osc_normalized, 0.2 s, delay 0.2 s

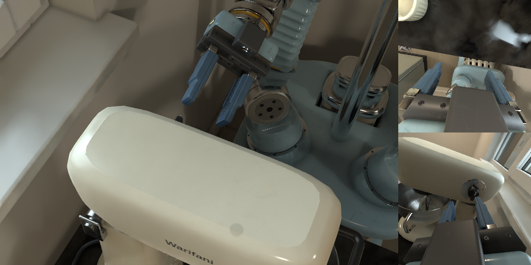R 489 -175 1046, 98 0 -18, 9 -88 47, 44. L 424 203 838, 0 0 -100, 0 -100 0, 94. Camera 887 -13 1605, -52 -23 -82, -42 91 2

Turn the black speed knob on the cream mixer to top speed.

[0.015, -0.023, 0.008, 0.164, -0.060, -0.008, 0.13, 0.000, 0.000, 0.000, 0.000, 0.000, 0.000, -1.00]
